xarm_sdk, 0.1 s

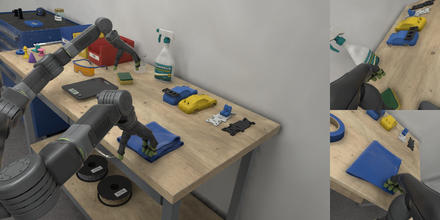R 558 116 35, -10 -9 -99, 74 66 -14, 80, tips 15 -1 124, 21 94 126, 4 94 125, -13 95 121, -28 96 107. L 448 700 100, 0 0 -100, -97 -25 0, 90, tips 15 6 125, 21 -99 125, 4 -99 126, -13 -99 122, -28 -100 105. Camera 632 -619 595, 1 88 -47, 100 3 8
right.set_servo_cartesian([557.6, 115.6, 34.7, -172.1, -0.2, 131.7])
right.set_gripper_position(710)
right.move_thumb(14.8, -1.0, 124.1)
right.move_index(21.4, 94.1, 125.7)
right.move_middle(4.3, 94.3, 125.0)
right.move_ring(-12.7, 95.0, 121.5)
right.move_little(-28.1, 95.8, 106.7)
left.set_servo_cartesian([447.7, 699.8, 99.5, 179.8, -0.2, -75.7])
left.set_gripper_position(795)
left.move_thumb(14.9, 5.8, 124.7)
left.move_index(20.8, -99.0, 125.4)
left.move_middle(4.0, -98.9, 125.7)
left.move_ring(-12.8, -99.5, 121.9)
left.move_little(-28.0, -99.7, 104.8)

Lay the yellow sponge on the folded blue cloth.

right.set_servo_cartesian([557.6, 115.9, 34.4, -172.0, -0.2, 131.7])
right.set_gripper_position(711)
right.move_thumb(14.9, -0.9, 124.1)
right.move_index(21.6, 94.3, 125.6)
right.move_middle(4.3, 94.5, 124.9)
right.move_ring(-12.6, 94.4, 121.4)
right.move_little(-27.9, 96.1, 107.0)
left.set_servo_cartesian([440.8, 732.2, 92.4, 179.8, 0.4, -72.5])
left.move_thumb(15.0, 5.0, 124.6)
left.move_middle(4.1, -98.8, 125.6)
left.move_ring(-12.7, -99.7, 121.9)
left.move_little(-27.9, -99.8, 104.8)
